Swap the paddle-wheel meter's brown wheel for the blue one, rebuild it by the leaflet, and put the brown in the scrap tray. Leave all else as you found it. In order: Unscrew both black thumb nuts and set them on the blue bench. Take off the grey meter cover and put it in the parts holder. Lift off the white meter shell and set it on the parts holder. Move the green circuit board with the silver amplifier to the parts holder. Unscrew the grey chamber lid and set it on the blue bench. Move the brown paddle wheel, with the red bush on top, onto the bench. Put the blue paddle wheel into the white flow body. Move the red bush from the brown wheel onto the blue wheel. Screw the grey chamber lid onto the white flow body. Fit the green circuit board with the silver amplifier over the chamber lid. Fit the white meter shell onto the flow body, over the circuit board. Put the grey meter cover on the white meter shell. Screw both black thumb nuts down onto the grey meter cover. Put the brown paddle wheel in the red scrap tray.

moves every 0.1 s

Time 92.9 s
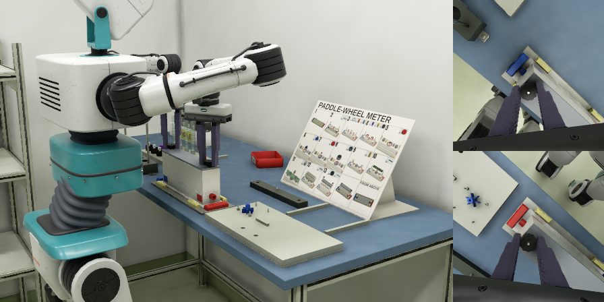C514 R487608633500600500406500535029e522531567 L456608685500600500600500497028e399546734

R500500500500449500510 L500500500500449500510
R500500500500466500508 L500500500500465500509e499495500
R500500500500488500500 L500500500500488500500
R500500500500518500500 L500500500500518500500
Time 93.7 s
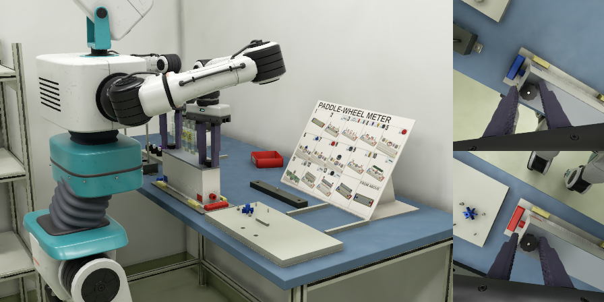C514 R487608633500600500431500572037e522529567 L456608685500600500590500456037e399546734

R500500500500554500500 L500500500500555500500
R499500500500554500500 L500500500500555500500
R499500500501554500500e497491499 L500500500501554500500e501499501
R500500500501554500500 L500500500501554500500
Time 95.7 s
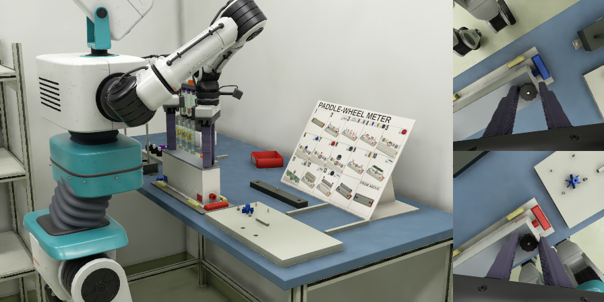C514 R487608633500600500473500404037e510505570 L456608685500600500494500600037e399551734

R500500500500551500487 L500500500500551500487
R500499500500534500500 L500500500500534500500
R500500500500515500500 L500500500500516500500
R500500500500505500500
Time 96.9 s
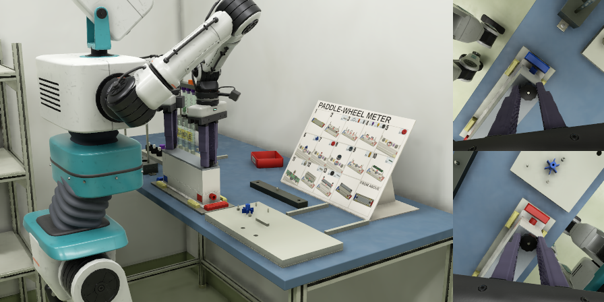C514 R487608633500600500455500411029e507502571 L456608685500600500513500599029e399551734

R500500500500446500500 L500500500500446500500
R500500500500446500500e511513497 L500500500500446500500
R500500500500446500500 L500500500500446500500
R500500500500446500500 L500500500500446500500
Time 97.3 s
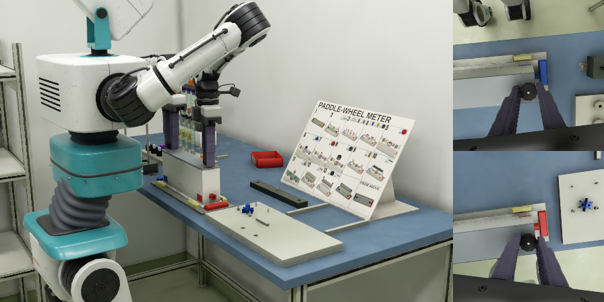C514 R487608633500600500536500407029e512508569 L456608685500600500435500576029e399550734

R500500500500446500500 L500500500500445500500
R500500500500445500500 L500500500500445500500e500496501
R500500500500445500500 L500500500500446500500
R500500500500446500500 L500500500500446500500
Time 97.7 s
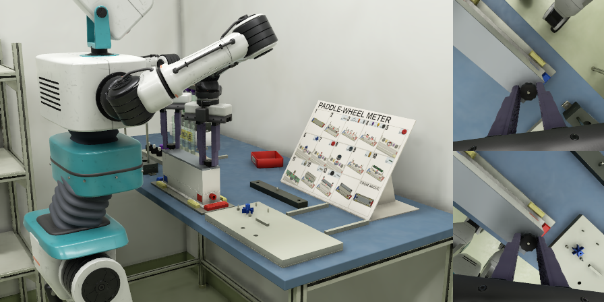C514 R487608633500600500593500464029e516515568 L456607685500600500400500503029e399549734

R500500500500446500500e504510499 L500500500500445500500
R500500500500446500500e501503499 L500500500500445500500e499496500
R500500500500446500500e504510499 L500500500500446500500
R500500500500445500500 L500500500500446500500
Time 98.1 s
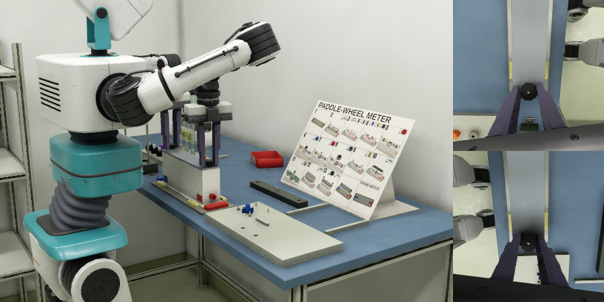C514 R487607633500600500589500545029e518519567 L456607685500600500431500428029e399548734

R500500500500445500500 L500500500500446500500
R500500500500446500500e503508500 L500500500500445500500
R500500500500446500500 L500500500500445500500
R499500500500445500500 L500500500500446500500
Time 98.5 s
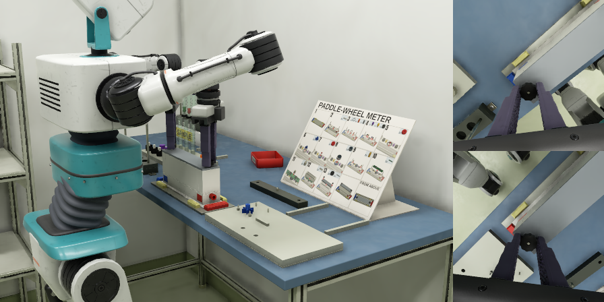C514 R487607633500600500526500597029e520524567 L456607685500600500508500400029e399548734

R499500500500445500500 L500500500500446500500e499495500
R499500500500446500500 L500500500500446500500
R499500500500446500500e502506500 L500500500500445500500
R499500500500446500500 L500500500500445500500
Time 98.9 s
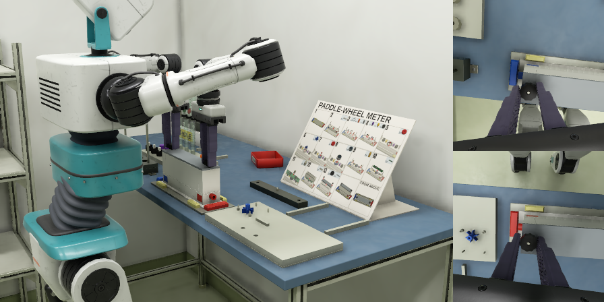C514 R487607633500600500446500584029e521528567 L456607685500600500579500439029e399546734

R499500500500445500500 L500500500500446500500
R500500500500445500500e502506499 L500500500500446500500
R500500500500446500500 L500500500500445500500
R500500500500449500510 L500500500500449500510e499495500
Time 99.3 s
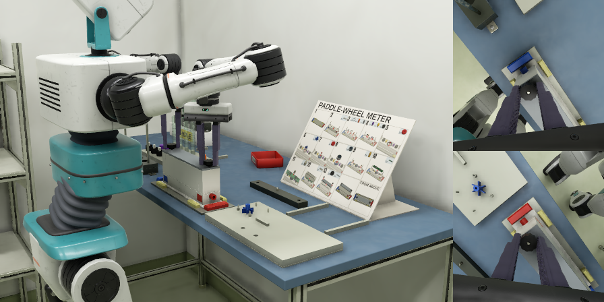C514 R487607633500600500401500516029e522531567 L456607685500600500598500518029e399546734

R500500500500466500508 L500500500500466500508
L500500500500488500500
R500500500500518500500 L500500500500518500500
R500500500500543500500e499493499 L500500500500543500500
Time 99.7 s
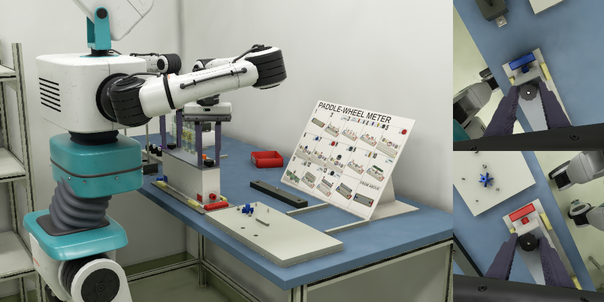C514 R487607633500600500402500518037e522532567 L456607685500600500599500516037e399545734

R500500500500553500500 L500500500500553500500
R500500500500554500500 L500501500500554500500
R500500500500554500500e498491499 L500500500500554500500
R500500500500555500500 L500500500500555500500
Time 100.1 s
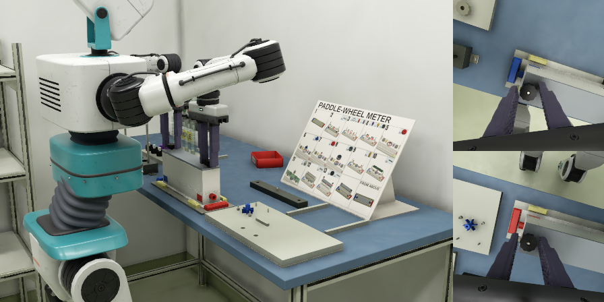C514 R487607633500600500447500585037e521529567 L456607685500600500578500438037e399547734

R499500500500555500500 L500500500500555500500e500499500
R500500500501554500500 L500500500501554500500
R500499500501554500500e497490499 L500500500501554500500
R500500500500554501500 L500500500500555500500
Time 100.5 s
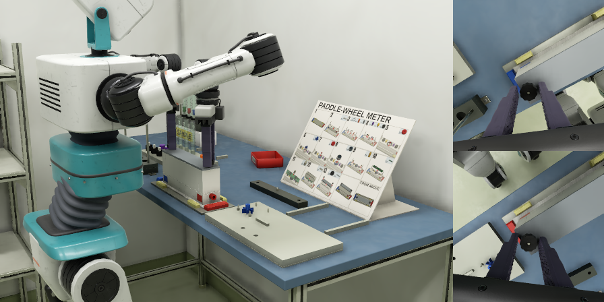C514 R487607633500600500527500596037e520525567 L456607685500600500506500400037e399547734

R500500500500554501500 L500500500500554500500
R500500500500555500500e496489500 L500500500500554500500
R500500500500555500500 L500500500500555500500
R500500500500554500500 L500500500500554500500
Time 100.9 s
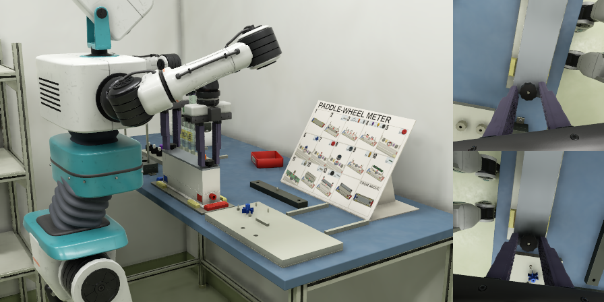C514 R487607633500600500590500544037e519521568 L456607685500600500430500429037e399549734

R500500500500554500500e495488501 L500500500500554500500e500500500
R500500500500554500500 L500500500500554500500
R500500500500554500500 L500500501501554499500
R500500500500554500500 L500500500500555499500
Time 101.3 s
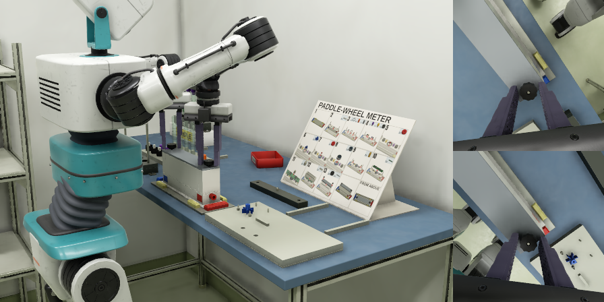C514 R487608633500600500593500463037e517516568 L456607685500600500400500504037e399549734

R500500500500554500500e492486502 L500500500500555500500e500500500
R500500500500554500500 L500500500500554500500
R500499500500555500500 L500500500500554500500
R500499500500555500500 L500500500500554500500
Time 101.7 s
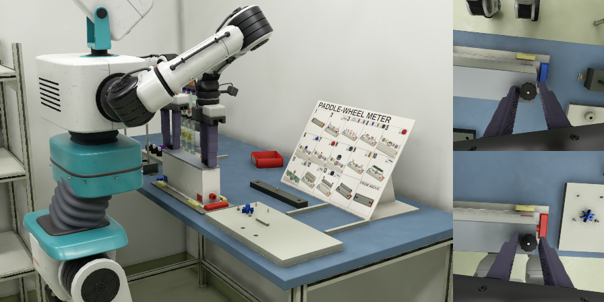C514 R487607633500600500534500406037e513510569 L456607685500600500436500577037e399550734

R500500500500554500500 L500500500500554500500e500499501
R500500500500554500500e488483505 L500500500500554500500
R500500500500554500500 L500500500500554500500
R500500500500551500487 L500500500500551499487
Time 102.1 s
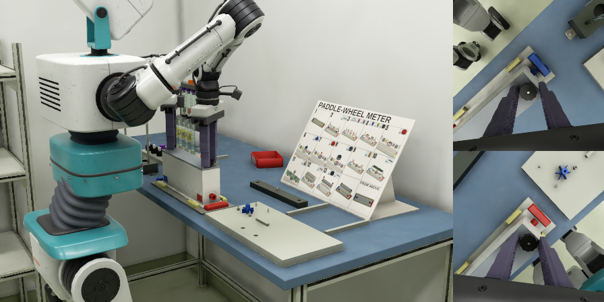C514 R487607633500600500454500411037e509503571 L456607685500600500514500599037e400550734

R500500500500534500500 L500500500500534500500
R500500500500515500500 L500500500500516500500
R500500500500505500500
L500500500500501500500
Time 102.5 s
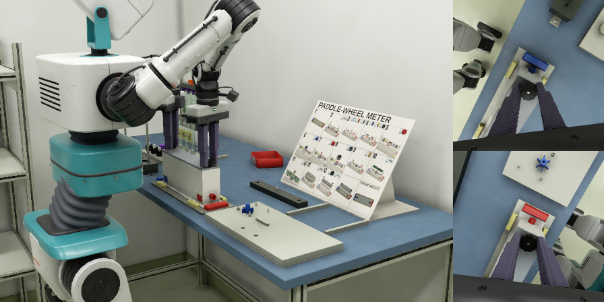C514 R487607633500600500434500425029e506501572 L456607685500600500537500593029e399551734

hold
L500500500500500500494
R500500500500500500494
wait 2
R500500500500477500500 L500500500500477500500
R500499500500453500500 L500500500500453500500
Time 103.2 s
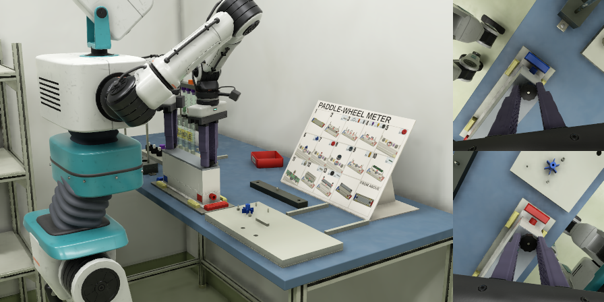C514 R487607633500600500455500411029e508502571 L456607685500600500513500599029e400551734

R500499500500446500500 L500500500500446500500
R500500500500446500500 L500500500500446500500e499496501
R500500500500446500500 L500500500500446500500
R500499500500446500500e507512498 L500500500500446500500
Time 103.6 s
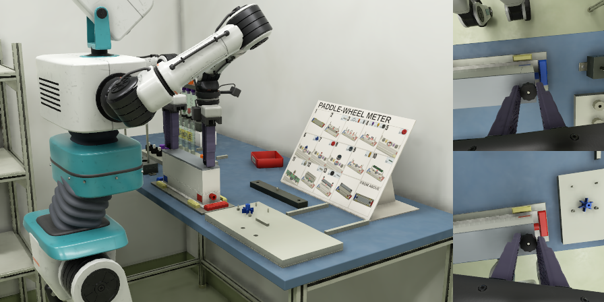C514 R487607633500600500536500407029e513510569 L456607685500600500435500576029e399550734

R500499500500445500500 L500500500500445500500
R500499500500445500500 L500500500500445500500
R500500500500446500500 L500500500500446500500
R500500500500446500500e505509499 L500500500500446500500e499496500
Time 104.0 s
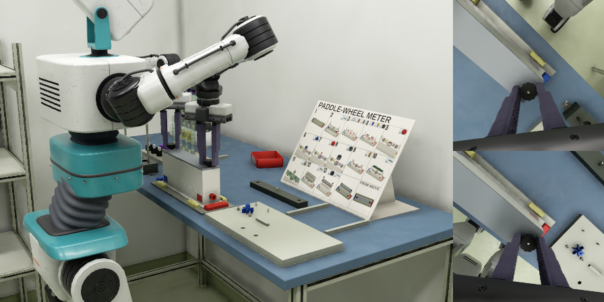C514 R487607633500600500593500464029e516516568 L456607685500600500400500503029e399550734

R500500500500446500500 L500500500500446500500
R500500500500446499500 L500500500500445500500
R500499500500445500500 L500500500500445500500
R500500500500445500500e504509499 L500500500500446500500e499496500
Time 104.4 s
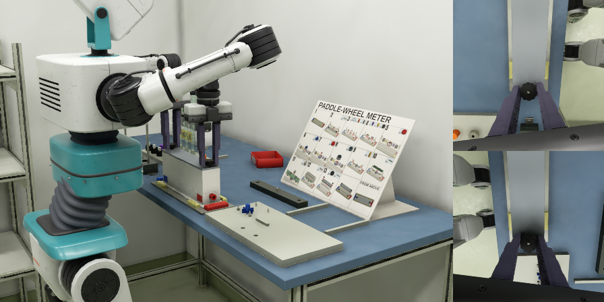C514 R487607633500600500589500546029e519521568 L456607685500600500431500427029e399549734

R500500500500446500500 L500500500500446500500
R500500500500446500500 L500500500500445500500
R500500500500445500500 L500500500500445500500
R500500500500445500500e503507499 L500500500500446500500
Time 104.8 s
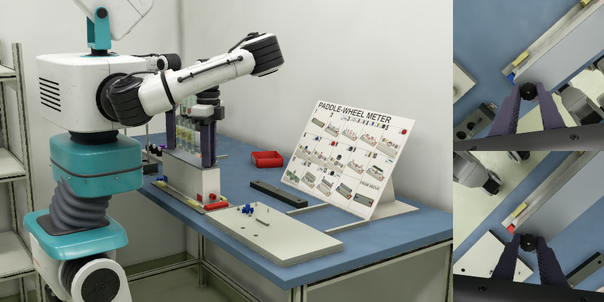C514 R487607633500600500525500597029e520525567 L456607685500600500508500400029e399548734

R500500500500446500500 L500500500500446500500
R500500500500446500500 L500500500500446500500e499494500
R500500500500446500500 L500500500500446500500
R500500500500446500500e502506499 L500500500500445500500
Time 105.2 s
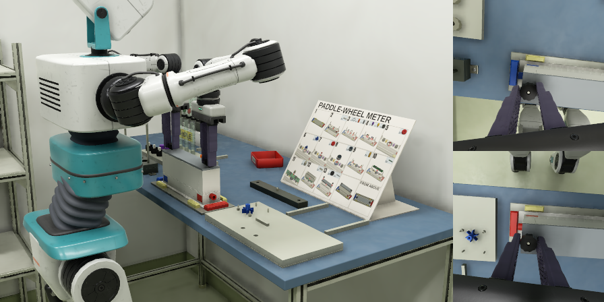C514 R487607633500600500446500584029e522529567 L456607685500600500579500439029e399546734

R499500500500445500500 L500500500500445500500
R499500500500445500500 L500500500500446500500
R500500500500446500500 L500500500500446500500
R500500500500449500500e501504500 L500500500500449499500
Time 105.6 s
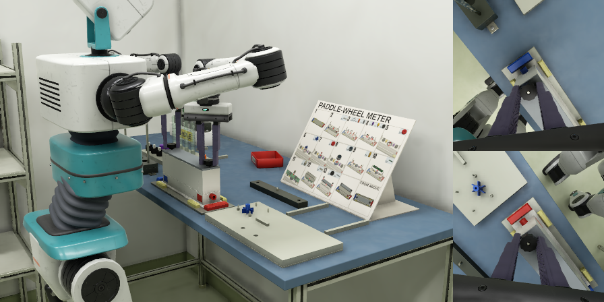C514 R487607633500600500401500516029e522532567 L456607685500600500598500518029e399546734

R500498500500466500500 L500499500500466499500
R500497500500485500500 L500497500500484500500
R500498500500495500500
hold
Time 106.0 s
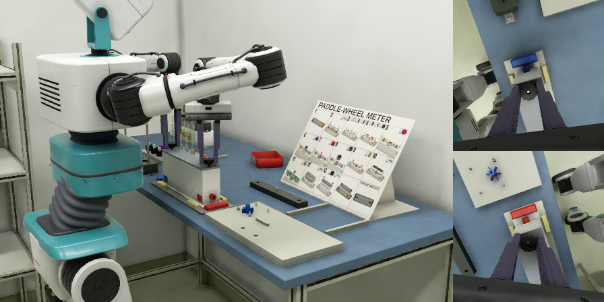C514 R487606633500600500400500493029e522532567 L456606685500600500592500540029e399545734

hold
R500493500 L500493500
R501487500 L500487501
R505486501500503500500 L503486504500505500500
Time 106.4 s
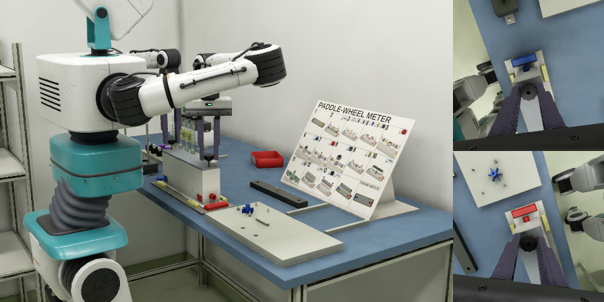C514 R487603633500600500400500493029e522531566 L456603686500600500592500539029e399544734

R512489503500508500500 L509489509500511500500
R526496506500516500500 L518495519500522500500e503497499
R537504509500522500500 L526503527500532500500e505501499
R540514510500526500500 L528514530500537500500
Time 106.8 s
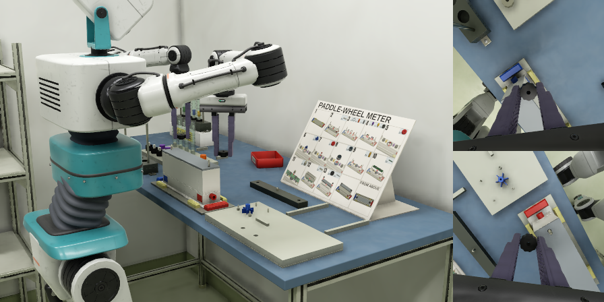C514 R500602636499600500402499520029e522531564 L465602695500600500600500501029e400543733

R537524509500527499500 L526524528501539500500
R526536507500523499500 L518537519501534499500
R514546505500518499500e503518504 L510547509501527499500
R506550503501515499500e502520506 L506551504500523499500
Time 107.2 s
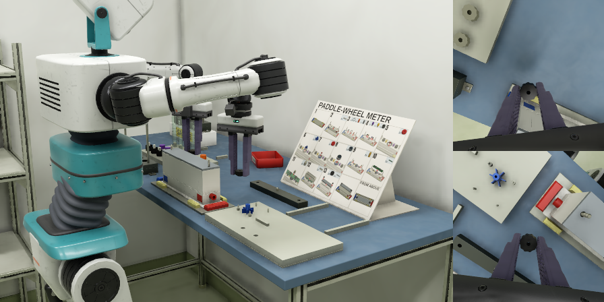C514 R510620638500600499414500552029e524538566 L472620702500600500589500455029e404551733

R503549502501513499500e502523505 L504549502500520499500
R502540501501510500500e501519505 L502540501500515499500
R501528501501507500500 L501529501500510500500
R500520501 L501520501500505500500
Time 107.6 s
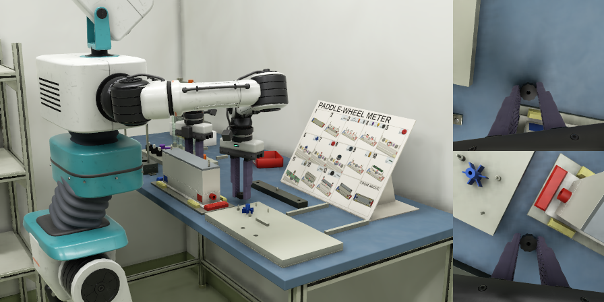C514 R511636639500600500422500563029e524546568 L473636702500600500578500437029e404559732

R500514500500501500515 L500515500500501499515
R500508500 L500509500
R500503500 L500503500500500500500
hold
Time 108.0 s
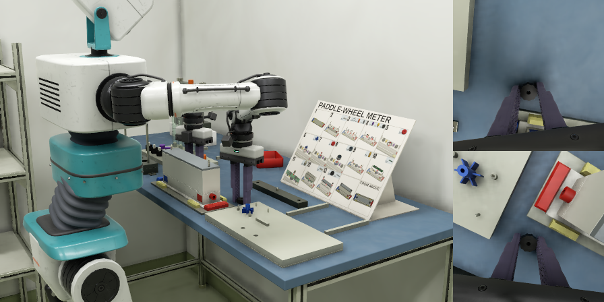C514 R511639639500600500423500563033e524548569 L473639702500600500578500437041e404561732

R500500500
hold
hold
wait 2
R500493500 L500493500e500492501
